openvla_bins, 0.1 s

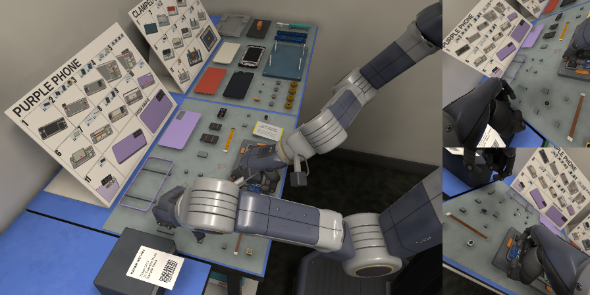R 79 98 772, -2 70 72, -96 -22 19, 15, tips 17 26 107, 18 66 108, 6 45 64, -10 41 58, -21 41 52. L -68 159 649, 2 71 71, 64 53 -55, 15, tips 17 -26 106, 17 -68 108, 7 -44 74, -10 -40 66, -22 -39 59. Base. Camera 636, -3 -71 -71

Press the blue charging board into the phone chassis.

128 128 128 128 128 128 0 127 126 129 127 130 129 128 128 128 128 128 128 128 128 128 128 128 128 128 128 128 40 128 128 128 128 128 128 128 128 128 128 128 128 128 128 128 128 128 128
